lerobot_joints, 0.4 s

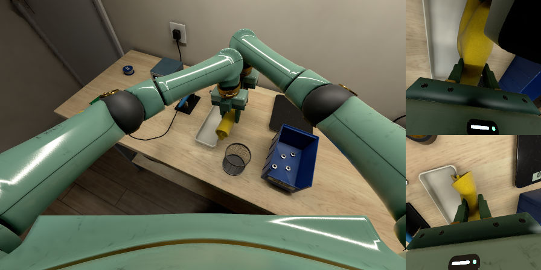R joints 72 9 -63 50 97 -125 -77, 578 -153 87, -7 -15 -99, -42 -89 16, 22. L joints 71 -7 -73 58 102 -105 70, 476 -103 88, -8 -18 -98, -41 -89 19, 41. Torso joints 404. Base. Head 0 58. Camera 114 0 547, 53 0 -85, 0 -100 0
{"right_j1.pos": 71.6, "right_j2.pos": 9.2, "right_j3.pos": -62.6, "right_j4.pos": 50.0, "right_j5.pos": 96.8, "right_j6.pos": -124.8, "right_j7.pos": -76.9, "right_grip.pos": 20, "left_j1.pos": 70.6, "left_j2.pos": -7.4, "left_j3.pos": -72.9, "left_j4.pos": 58.2, "left_j5.pos": 101.7, "left_j6.pos": -105.1, "left_j7.pos": 69.8, "left_grip.pos": 37, "t1.pos": 404.5, "forward.pos": 0.0, "left.pos": 0.0, "turn_left.pos": 0.0, "pan.pos": 0.0, "tilt.pos": 58.0}

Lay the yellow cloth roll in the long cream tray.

{"right_j1.pos": 72.7, "right_j2.pos": 2.6, "right_j3.pos": -63.4, "right_j4.pos": 38.4, "right_j5.pos": 91.5, "right_j6.pos": -118.9, "right_j7.pos": -83.4, "right_grip.pos": 17, "left_j1.pos": 68.5, "left_j2.pos": -5.0, "left_j3.pos": -72.1, "left_j4.pos": 58.3, "left_j5.pos": 100.0, "left_j6.pos": -102.6, "left_j7.pos": 65.8, "left_grip.pos": 34, "t1.pos": 404.5, "forward.pos": 0.0, "left.pos": 0.0, "turn_left.pos": 0.0, "pan.pos": 0.1, "tilt.pos": 58.0}
